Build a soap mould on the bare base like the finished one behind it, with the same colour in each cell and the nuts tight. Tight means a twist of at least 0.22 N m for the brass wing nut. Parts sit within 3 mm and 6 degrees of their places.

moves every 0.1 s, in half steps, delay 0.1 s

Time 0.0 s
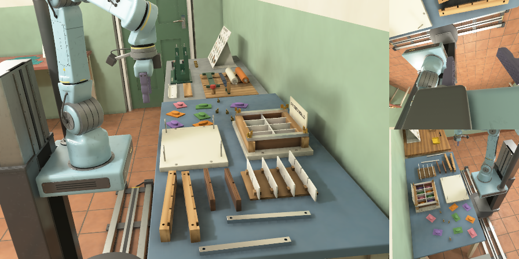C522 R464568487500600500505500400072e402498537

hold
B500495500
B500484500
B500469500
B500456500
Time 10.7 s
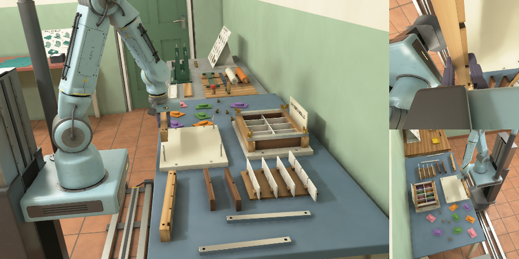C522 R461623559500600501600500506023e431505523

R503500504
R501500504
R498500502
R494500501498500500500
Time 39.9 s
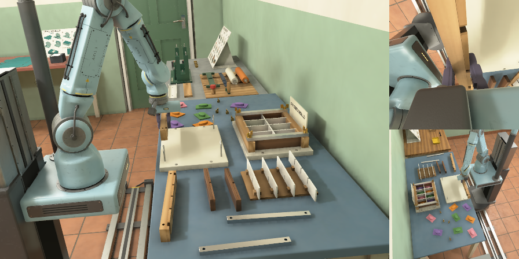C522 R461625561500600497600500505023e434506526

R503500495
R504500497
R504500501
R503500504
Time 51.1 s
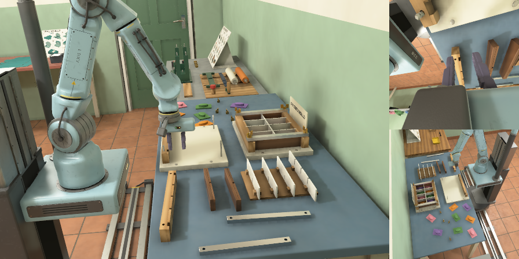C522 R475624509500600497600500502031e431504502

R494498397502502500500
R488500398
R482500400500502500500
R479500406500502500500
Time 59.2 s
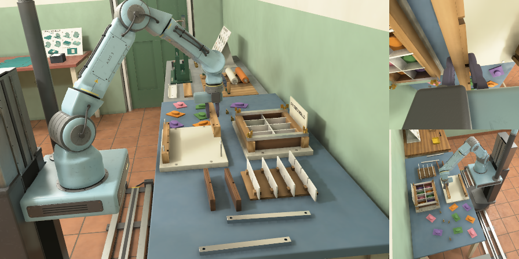C522 R513620568501600500400501494023e449522549

R509506474
R504512489
R502514498
R500510500
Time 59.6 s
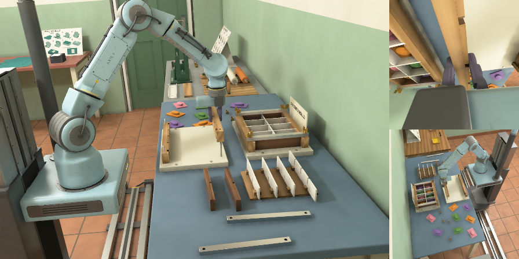C522 R515622563501600500400501495023e451522546

hold
hold
hold
R500508500
R500518500
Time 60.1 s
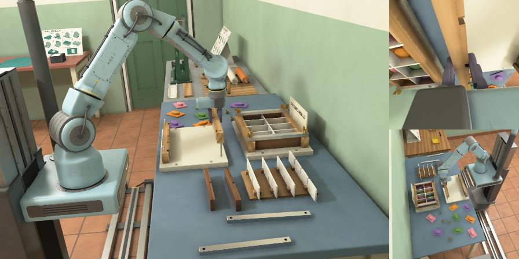C522 R515623563501600500400501495023e452523547

R500526500
R500532500
R500538500
R500538502
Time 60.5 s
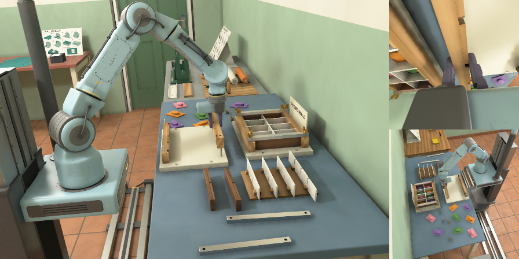C522 R515629563501600500400501495023e454525548

R500532500
R500528500
R500520500
R500508500
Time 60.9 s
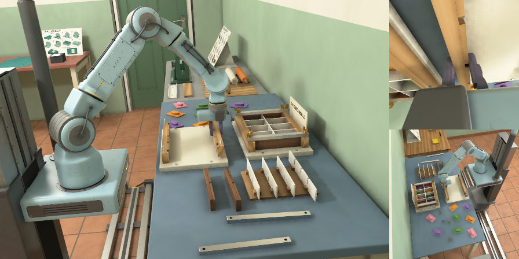C522 R515637563501600500400501495023e458529550

R500502500
hold
hold
hold
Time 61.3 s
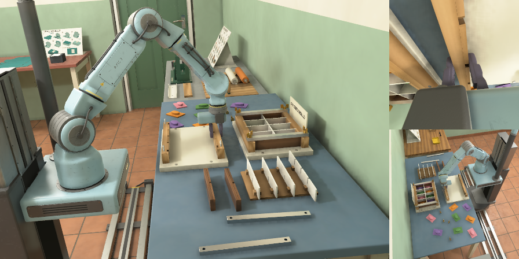C522 R515638563501600500400501495023e458529550

R500500500500500500515
R500500500500500500510
hold
hold
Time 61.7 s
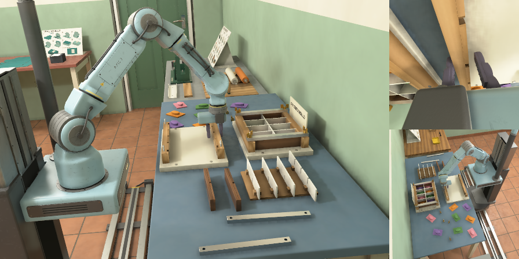C522 R515638563501600500400501495033e458530550

R502498500
R506492501
R507472496
R504442489
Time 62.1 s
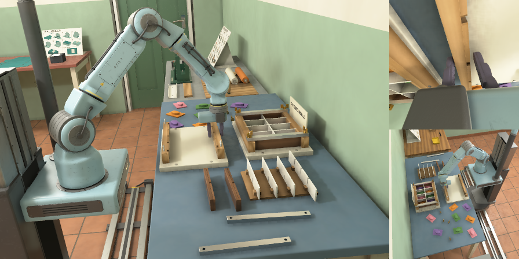C522 R516637563501600500400501495033e458529550

R504434467
R505446434
R508468407500498502490
R508484395
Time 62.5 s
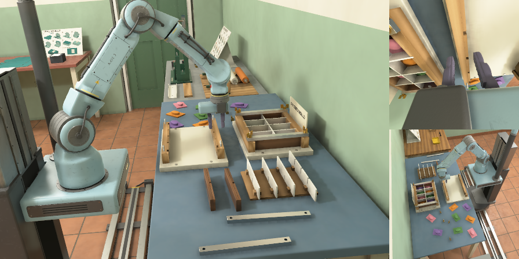C522 R517624553501600500400501494033e454523544

R507498393500498500500
R507502391500498500500
R507502391500498500500
R505500389498498500500
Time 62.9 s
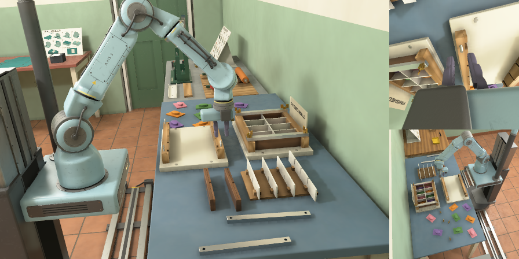C522 R518623529501600501400501492023e456519531

R506498389498498500500
R506500389500498500500
R507502393500498500500
R508500395500498500500
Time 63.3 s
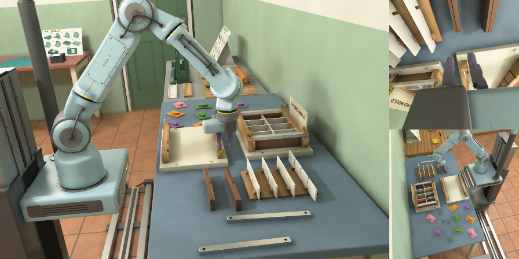C522 R520624504500600500400500491023e459519519

R507508411500498500500
R504526430
R502540457
R502548479
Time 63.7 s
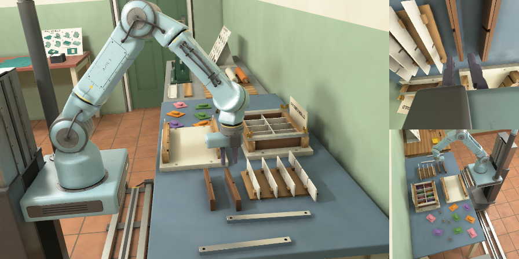C522 R521629485500600501401500489023e464522507

R501542494
R500526500
R498512502
hold
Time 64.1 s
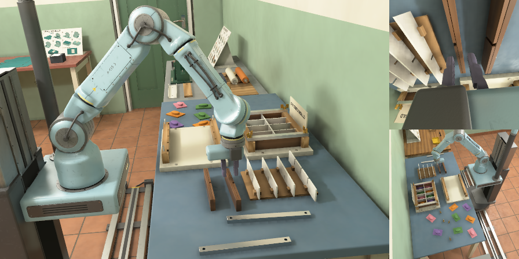C522 R521635484500600500401500490023e468525506

hold
hold
R502510500
R502522500
R500534500
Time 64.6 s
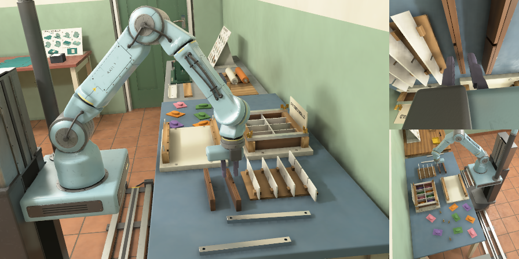C522 R521637485500600500401501490023e469527506

R496536501
R496526499
R496512499
hold
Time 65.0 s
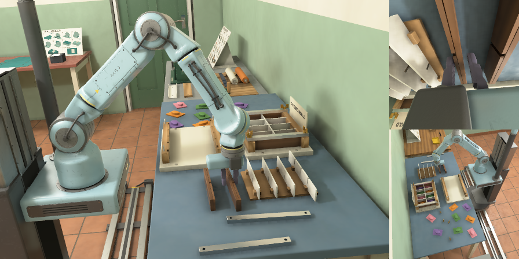C522 R520643484500600500401500490023e472529505

hold
R500500500500500500476
hold
hold
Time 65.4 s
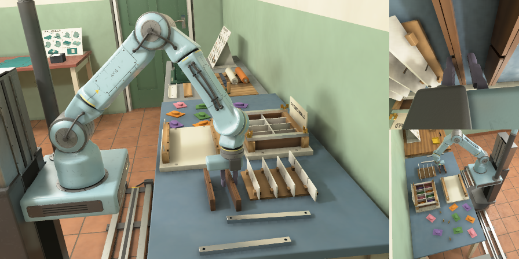C522 R520643484500600500401500490023e472530505

hold
hold
hold
R500498500
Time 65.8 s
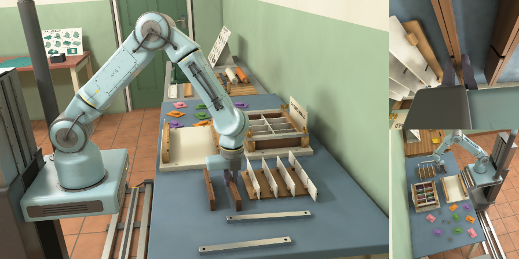C522 R520643484500600500401500490013e472530505

R500486500
R500474500
R500468500
R500472500
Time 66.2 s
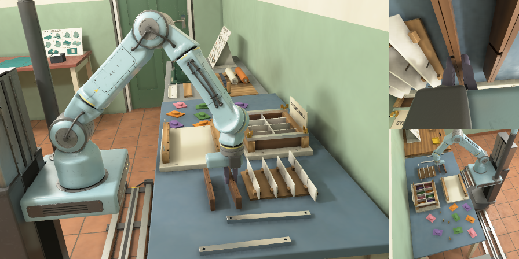C522 R520640484500600500401500490013e470528506

R500484500
hold
hold
hold
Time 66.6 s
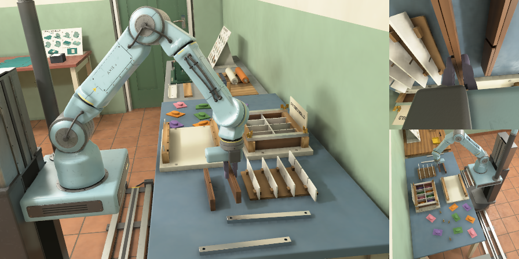C522 R520636484500600500401500490013e468526506

R495480505500494500500
R489458514500486500500
R476438533500470500500
R463430550498454500500
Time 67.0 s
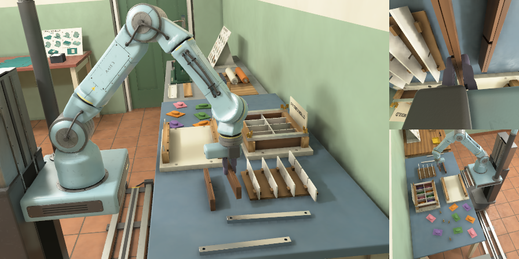C522 R519632486501600500401501484013e465523507

R453444560498444500500
R447466570500438502500
R448488569500440502500
R448496567500440502500
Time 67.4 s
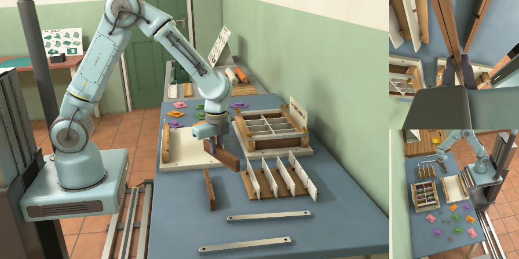C522 R509620499500600500416500446013e451513510

R450498565500438502500
R450500567500438500500
R448500567500438500500
R448500567500438500500
